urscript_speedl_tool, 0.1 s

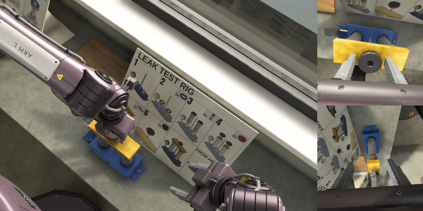R 130 703 155, -46 81 37, -63 0 -78, 64. L -52 765 292, 0 100 -1, 83 0 -56, 55. Base. Camera 970, 9 89 44, 100 -10 0

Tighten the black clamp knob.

speedl(in_tool([0.000, 0.000, 0.000, 0.00, 0.00, 0.00]), a=5) # right
rq_move(107) # right
speedl(in_tool([-0.004, 0.003, -0.006, -0.01, 0.01, -1.93]), a=5) # left
rq_move(127) # left
set_base([0.000, 0.000, 0.00])
